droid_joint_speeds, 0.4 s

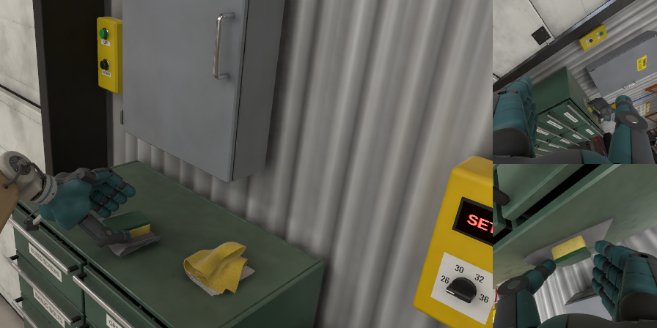R joints -2 9 102 -37 -67 -3, 499 -471 54, 49 -65 -57, 87 33 37, 75, tips 0 -52 180, 43 48 184, 14 48 184, -14 48 184, -43 48 184. L joints 32 17 33 114 -74 35, 646 133 100, 42 -91 -3, -44 -23 87, 156, tips 0 96 180, 43 -93 184, 14 -93 184, -14 -93 184, -43 -93 184. Torso joints 740. Camera -474 -667 634, 91 -8 -40, -4 -99 9

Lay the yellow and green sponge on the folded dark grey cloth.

[-0.08, -0.18, 0.42, -0.08, -0.23, -0.28, 0.42, 0.000, -0.015, 0.000, 0.000, 0.015, 0.000, 0.000, 0.015, 0.000, 0.000, 0.015, 0.000, 0.000, 0.015, 0.000, 0.00, 0.00, 0.00, 0.00, 0.00, 0.00, 0.00, 0.000, 0.000, 0.000, 0.000, 0.000, 0.000, 0.000, 0.000, 0.000, 0.000, 0.000, 0.000, 0.000, 0.000, 0.000, 0.000]
